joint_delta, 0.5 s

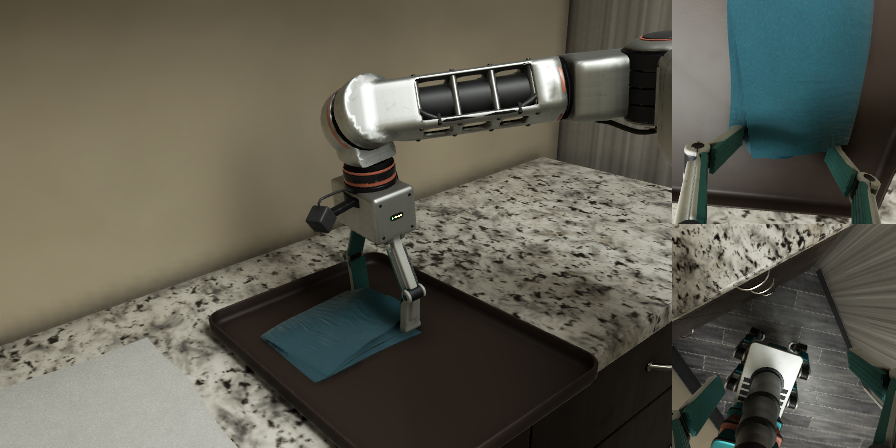R joints 124 7 -97 95 -89 103 -159, 418 28 1159, 0 0 -100, 51 -86 0, 144. L joints 90 -7 95 107 60 109 -6, 410 592 938, 7 -7 -100, 77 63 2, 107. Torso joints 315. Camera -339 528 1376, 91 15 -39, 14 -99 -5

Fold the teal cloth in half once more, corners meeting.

L509503498492481507505519
